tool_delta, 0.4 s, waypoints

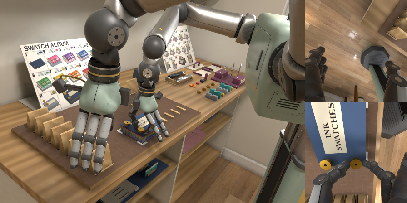R 34 539 891, 0 100 0, 81 0 -58, 23, tips 0 -21 145, 23 101 131, 0 19 147, -23 103 129. L -65 341 487, 0 100 0, 16 0 99, 126, tips 0 76 145, 23 -74 147, 0 -74 147, -23 -74 147. Base. Camera 610, 6 43 90, 99 -14 0

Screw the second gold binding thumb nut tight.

R500501500500500600485t500503499i500502498m500497499r500500500 L500500501500500500500 B500500500
